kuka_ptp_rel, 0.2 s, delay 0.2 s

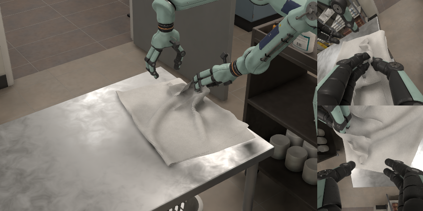R joints -1 57 -15 53 -31 81 -66, 761 -323 110, 0 0 -100, 78 63 0, 80, tips 0 -52 177, 15 50 178, -15 50 178. L joints -67 74 -25 92 67 -23 32, 620 -299 63, 74 -26 -62, -62 -62 -48, 0, tips 0 6 177, 15 -7 179, -15 -5 179. Torso joints 584. Camera 483 1478 1191, 14 -81 -57, -99 -17 0

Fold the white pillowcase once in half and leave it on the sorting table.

R: PTP_REL {A1 0.04, A2 0.10, A3 0.02, A4 0.04, A5 0.05, A6 -0.18, A7 0.08}
R: GRIP(80.0)
L: PTP_REL {A1 2.54, A2 -0.88, A3 3.54, A4 -0.04, A5 1.73, A6 -3.05, A7 -2.85}
SET_torso({t1 1.5})
